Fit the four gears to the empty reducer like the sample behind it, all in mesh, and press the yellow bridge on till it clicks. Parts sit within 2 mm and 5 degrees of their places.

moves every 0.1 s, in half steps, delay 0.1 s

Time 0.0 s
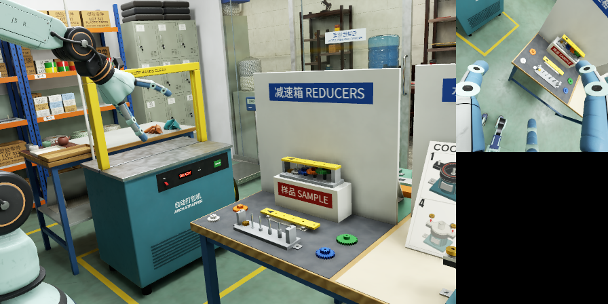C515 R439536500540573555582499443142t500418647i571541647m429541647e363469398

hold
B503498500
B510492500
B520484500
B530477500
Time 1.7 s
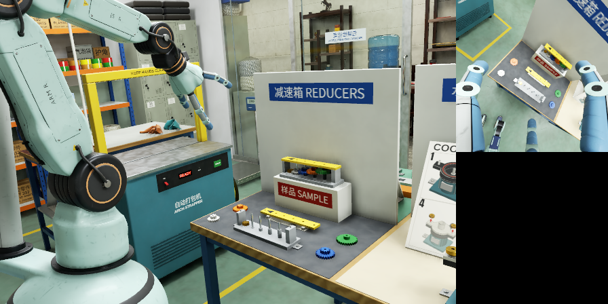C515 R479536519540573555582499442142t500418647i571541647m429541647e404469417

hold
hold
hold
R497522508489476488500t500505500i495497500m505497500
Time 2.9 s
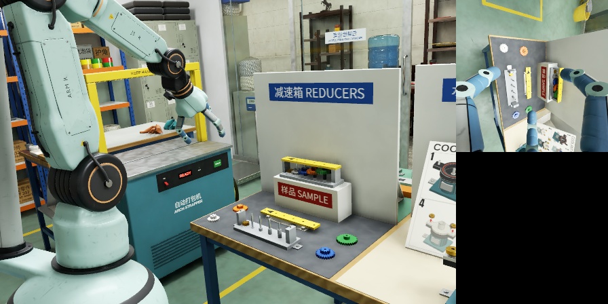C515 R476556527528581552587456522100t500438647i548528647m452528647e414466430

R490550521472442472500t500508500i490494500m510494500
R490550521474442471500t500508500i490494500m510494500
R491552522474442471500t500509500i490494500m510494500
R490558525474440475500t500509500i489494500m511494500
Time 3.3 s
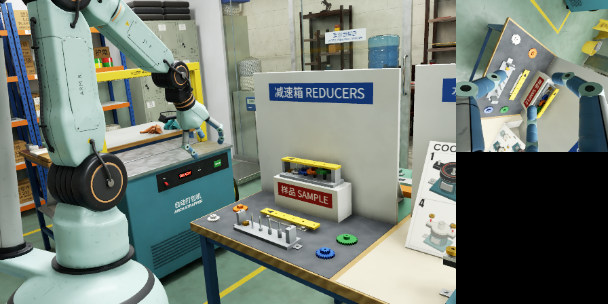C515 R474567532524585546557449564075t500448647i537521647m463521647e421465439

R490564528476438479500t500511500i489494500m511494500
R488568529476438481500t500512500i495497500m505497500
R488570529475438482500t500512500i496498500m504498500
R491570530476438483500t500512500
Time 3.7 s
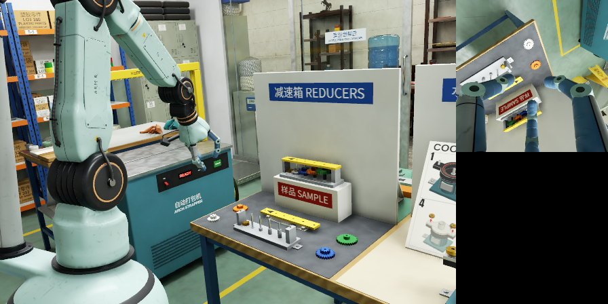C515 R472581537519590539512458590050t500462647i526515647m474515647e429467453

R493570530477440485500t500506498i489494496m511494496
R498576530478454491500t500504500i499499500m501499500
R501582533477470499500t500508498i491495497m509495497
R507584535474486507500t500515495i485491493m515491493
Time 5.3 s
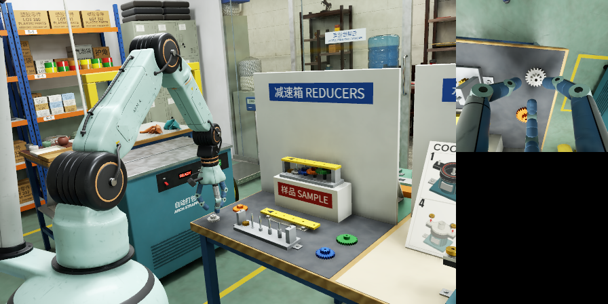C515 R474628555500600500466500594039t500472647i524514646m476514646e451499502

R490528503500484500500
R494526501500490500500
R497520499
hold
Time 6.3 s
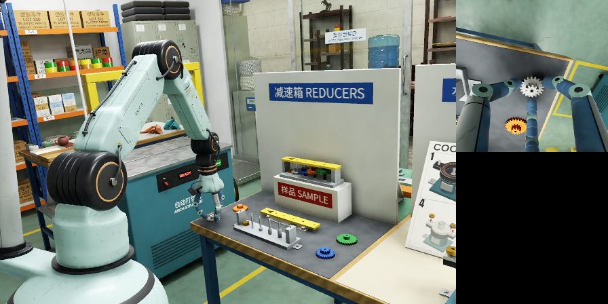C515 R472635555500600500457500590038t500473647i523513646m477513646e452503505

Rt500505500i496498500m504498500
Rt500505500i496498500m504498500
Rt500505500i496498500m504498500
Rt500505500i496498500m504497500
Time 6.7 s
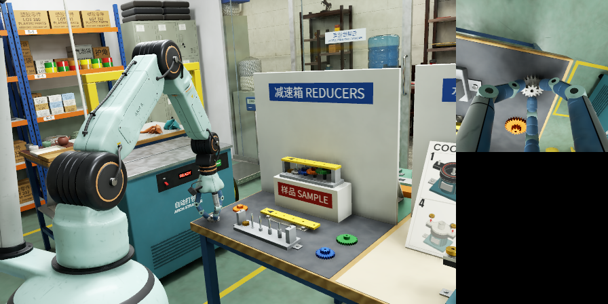C515 R472635555500600500457500590025t500480647i518511647m482511647e452503505

Rt500505500i496497500m504497500
Rt500499500i496497500m500500499
Rt500503498i498498498m503498498
Rt500505497i496498497m505497497
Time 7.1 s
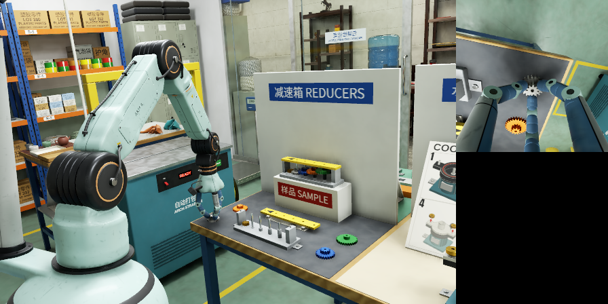C515 R472634555500600500457500590020t500483647i515509647m483510647e452503505

Rt500505498i497499498
Rm505496498
R502492499
R502474499
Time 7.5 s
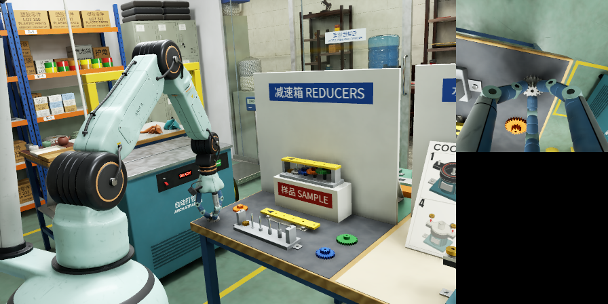C515 R472635555500600500457500590019t500484646i515509646m484510646e452503505

R511456490500504500500
R527440477500508500500
R544432464500510500500
R557428453500512500500
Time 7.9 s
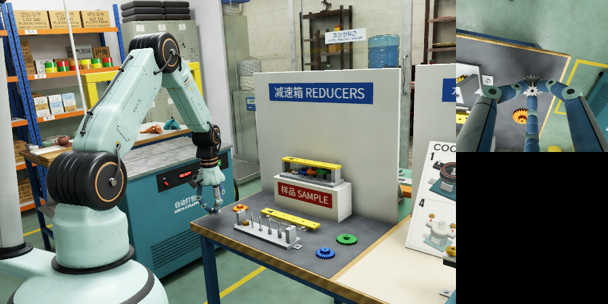C515 R475626553500600500460500592019t500484646i515509646m484510647e451498500

R566446445498510501500
R576474438498506501500
R581494434
R575502436
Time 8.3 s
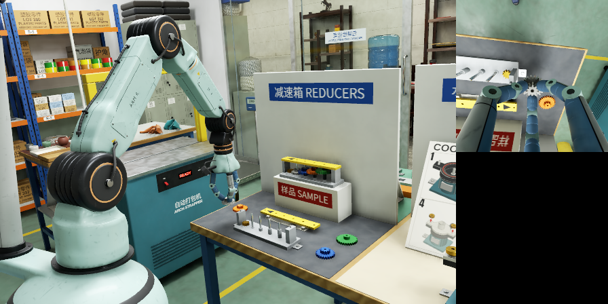C515 R489615541500600500466500594019t500484646i515509646m484510647e455490490

R565502446
R547504460
R530506475
R513504491
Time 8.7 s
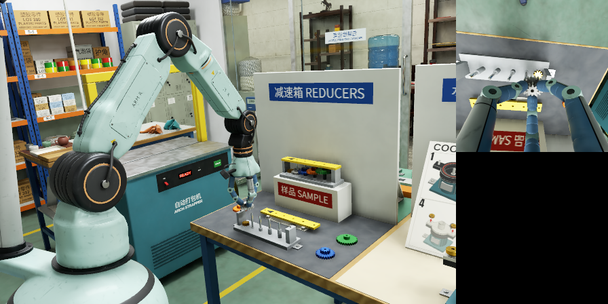C515 R503615529499600500466500594019t500484646i515509646m484510647e462490485

hold
hold
hold
R500510500500506500500
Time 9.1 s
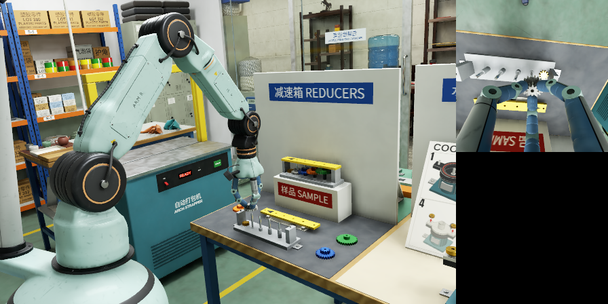C515 R505616528500600500466500594019t500484646i515509646m484510647e463491485

R501520497500512500500
R502520499
R500516500
R500524500
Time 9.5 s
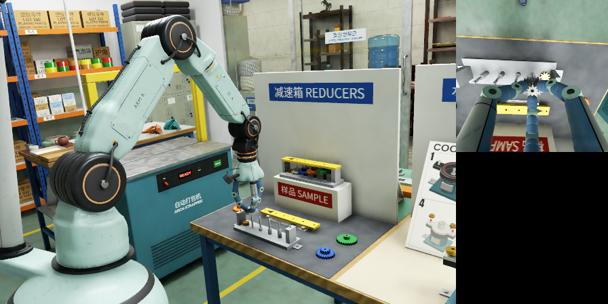C515 R505619528500600500471500596019t500484646i515509646m484510647e464492486

R500534500
R500540500
R499538498
R500528500
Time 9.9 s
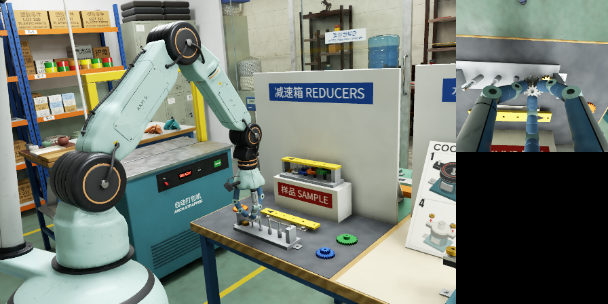C515 R505626528500600500471500596019t500484646i515509646m484510647e466496489

R500518500
R500514500
R500512500
hold
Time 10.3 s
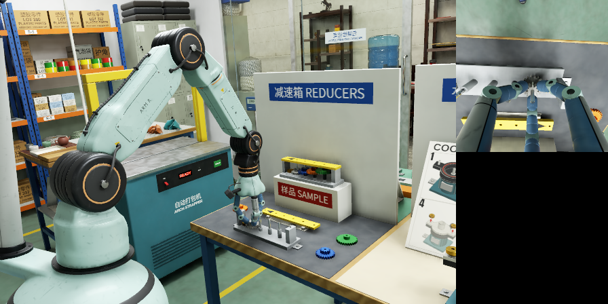C515 R505630528500600500471500596019t500484646i515509646m484510647e468499490

hold
hold
R499500498t500502499i497500499m503496498
R499494498t500501500i499500500m501499500
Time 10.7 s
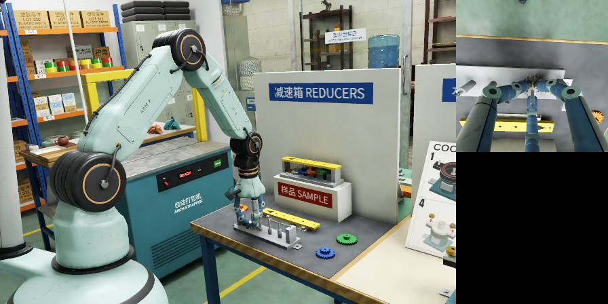C515 R505631528500600500471500596019t500484646i515509646m484510647e468499491

R500480500t500499500i501500500m499501500
R500462500t500497500i503501500m498502500
R500446500t500495500i505502500m496502500
R504442495t500490500i508504500m493504500
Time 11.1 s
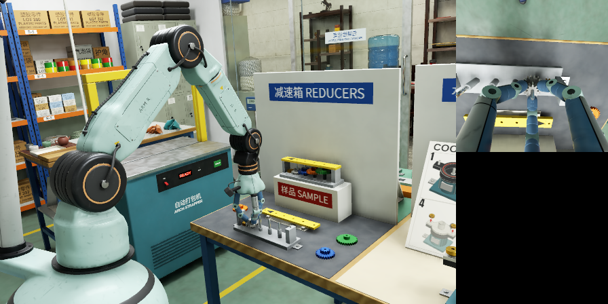C515 R505627528500600500471500596022t500483647i516509646m482511647e467496489

R527454477500502500500t500491500m495503500
R549474455
R564490440
R570498435i501501500
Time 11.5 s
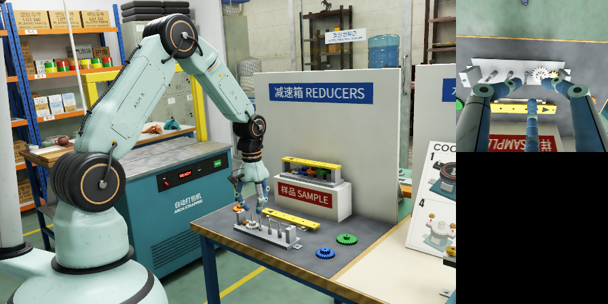C515 R510617523500600500472500596038t500473647i523513646m476514647e466491483

R572502431499502498500
R571502432
R572502431
R572504434
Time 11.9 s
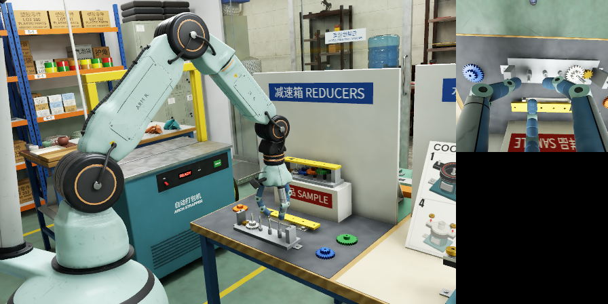C515 R525617508500600500473500596040t500472647i524514646m476514647e473493477

R570512435500502500500
R566520437
R564532440
R557542446
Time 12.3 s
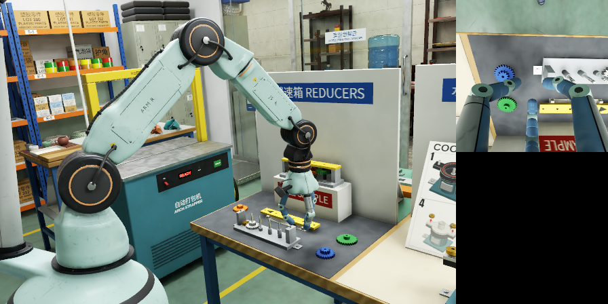C515 R540620494499600500474499596040t500472647i524514646m476514647e482497470

R545540456
R532528470
R515514485
R504504495
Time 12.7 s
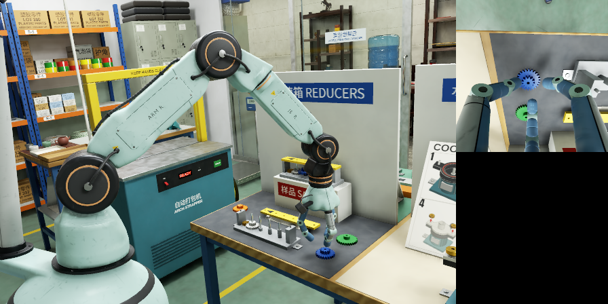C515 R551627484499600500474499596040t500472647i524514646m476514647e491504467

hold
hold
R501516502500492500500
R504530503500484500500
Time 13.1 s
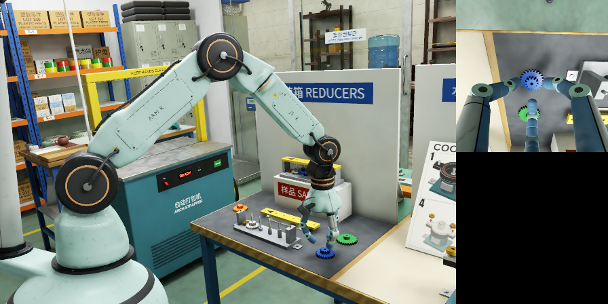C515 R551628484500600500473500596040t500472647i524514646m476514647e491505467

R504532503500488500500
R501526502
R500514500
hold
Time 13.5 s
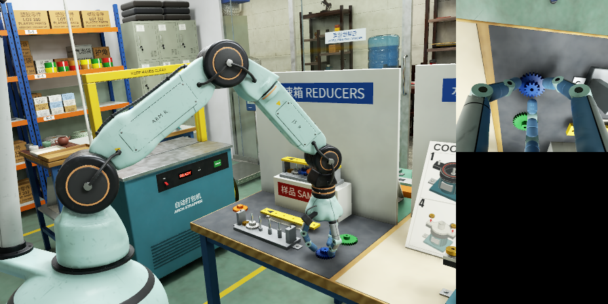C515 R552634484500600500466500594040t500472647i524514646m476514647e494509468

R500500500
hold
Rt500505500i496498500m505497499
hold
Rt500505500i496498500m505497500
Rt500505500i496497500m504497500
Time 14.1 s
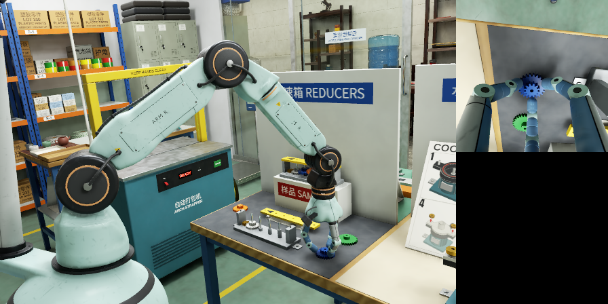C515 R552635484500600500466500594033t500476647i521513646m479512646e494509468

Rt500505500i496497500m504497500
Rt500505500i496497500m504497500
Rt500503500i496498500m502499500
Rt500502499i498499499m503498499
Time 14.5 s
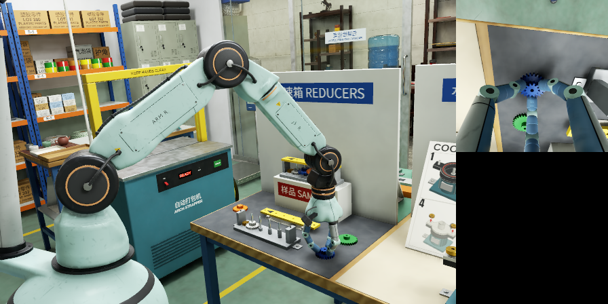C515 R552635484500600500466500594023t500481647i517510647m483510647e494509468

Rt500504498i496498498m505497497
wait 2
R498482501
R496462505
R483442515500498500500
R468430530500496500500
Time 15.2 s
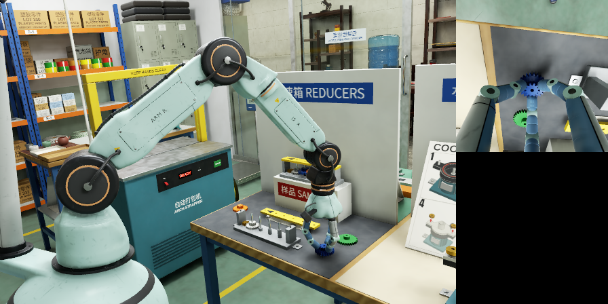C515 R551631484500600500466500594022t500481647i517510647m484510646e492507467

R450432546500494500500
R438448559
R428470569
R420490573
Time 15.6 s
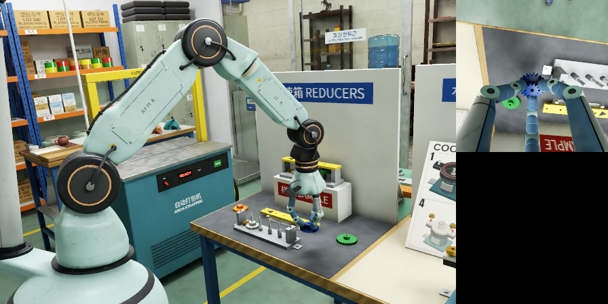C515 R541617494500600500464500593022t500481647i517510647m484510646e481496470

R418500576
R418500576
R422500572
R429502564
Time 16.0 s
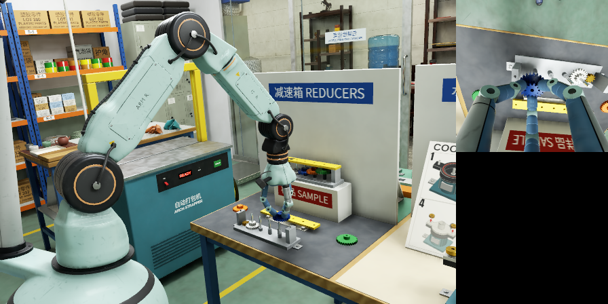C515 R524616510501600500464500593022t500481647i517510647m484510646e472492477

R445504551
R462506535
R481504519
hold
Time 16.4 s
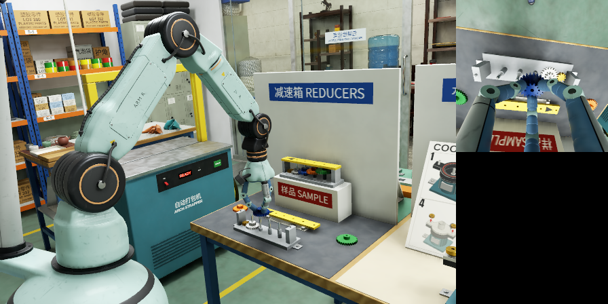C515 R511617521500600500464500593022t500481647i517510647m484510646e466491482

hold
hold
R502506499498500501500
R502512499497500504500i496497498m503497499
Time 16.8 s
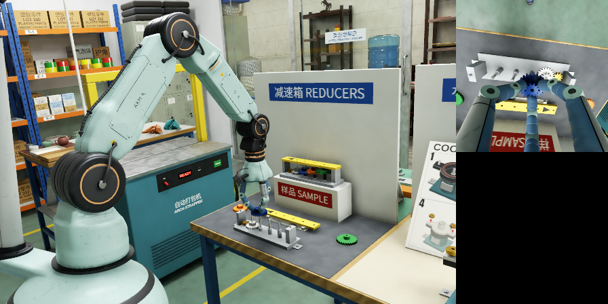C515 R511617522500600500464500593022t500481647i517510647m484510646e466491483

R502514499
R502514499
R500520500
R500526500
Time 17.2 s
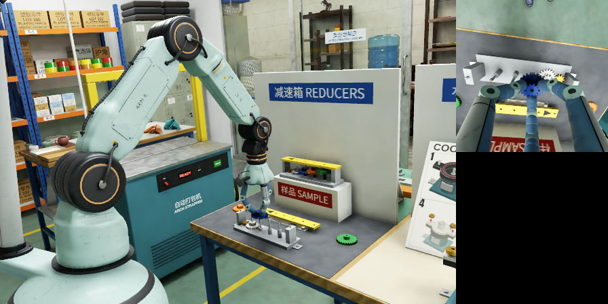C515 R511620522498600499464500593022t500481647i517510646m483510647e467493484

R500530500
R499530498
R500524500
R500518500
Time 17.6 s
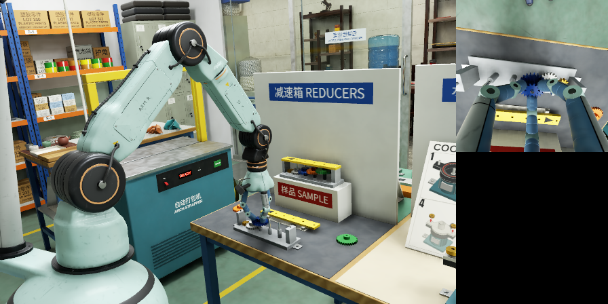C515 R511626522498600499464500593022t500481647i517510646m483510647e470496486

R502514499
R502512499
hold
hold
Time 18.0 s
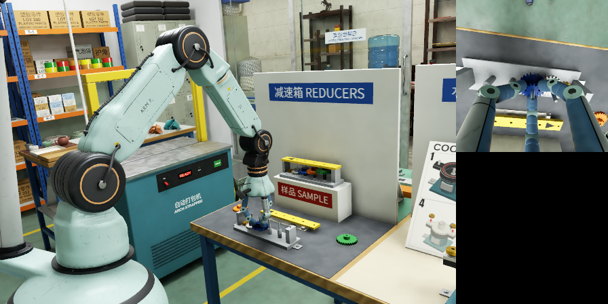C515 R511629522498600499464500593022t500482646i517510646m483510647e471498487

hold
R500500500t500502499i497498499m503498499
R500494500t500501500i499499500m501499500
R500478500t500499500i501501500m499501500
R500458500t500497500i503502500m497502500
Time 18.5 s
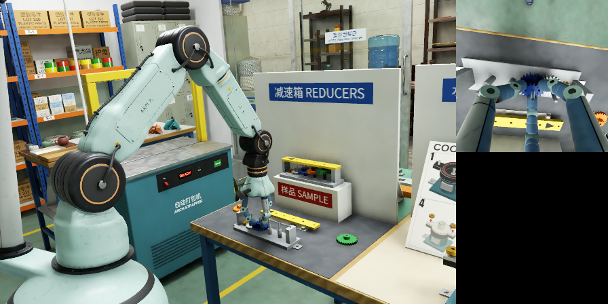C515 R511629522498600499464500593023t500481647i517510647m483510647e471498487

R496446513t500495500i504503500m495502500
R490448532500502500500t500492500i506503500m493504500
R481466564499506498500m495503500
R473490591499508498500
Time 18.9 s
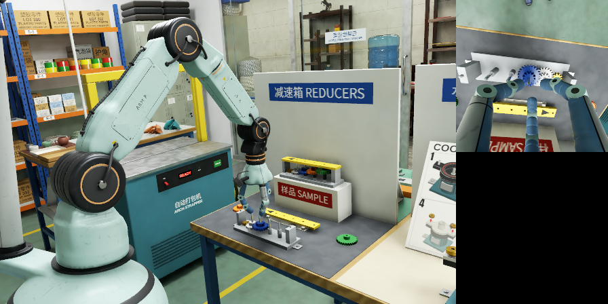C515 R510619525499600499464500593033t500476647i521513647m479512647e467493485

R468502604500508500500
R468504604502508499500
R467504602502508499500
R467510602503508501500
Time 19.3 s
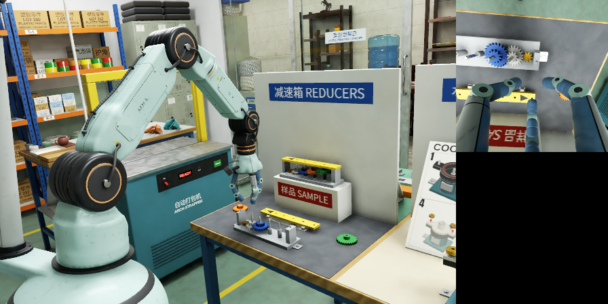C515 R504617546500600499470501595040t500472647i524514647m476514647e463498494

R473530595
R476546584
R481546564502500499500
R485538546
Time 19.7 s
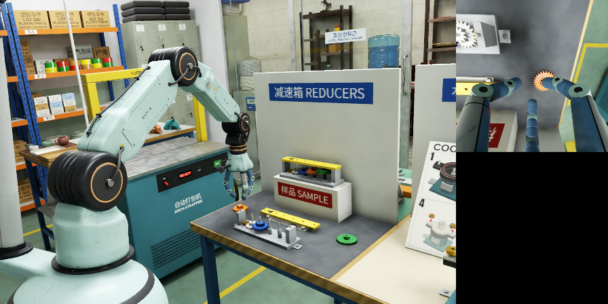C515 R497623566499600499474501596040t500472647i524514647m476514647e462510505

R492520524
hold
hold
hold
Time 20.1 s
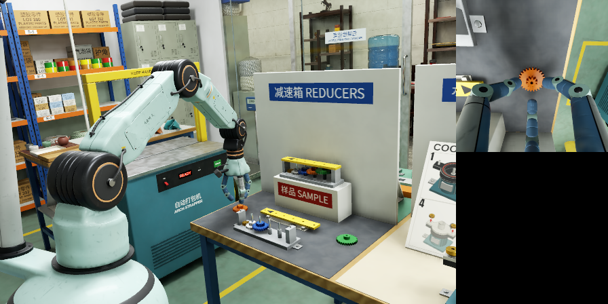C515 R495628573500600500474500596040t500472647i524514647m476514647e461516509

R502516499
R502530499500498500500
R500532500
R500524500
